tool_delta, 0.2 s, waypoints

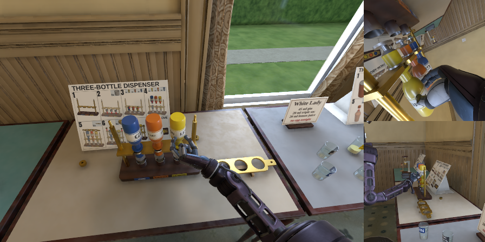R 2 417 354, -28 -37 89, -95 0 -30, 28, tips 14 26 103, 19 68 106, 4 64 105, -8 33 51, -17 34 46. Base. Head -23 43. Camera 615, 0 68 73, 100 0 0

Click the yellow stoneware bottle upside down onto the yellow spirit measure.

R500467466510518510498t499497500i500493499m501501500r500500499l500499499 B500500499
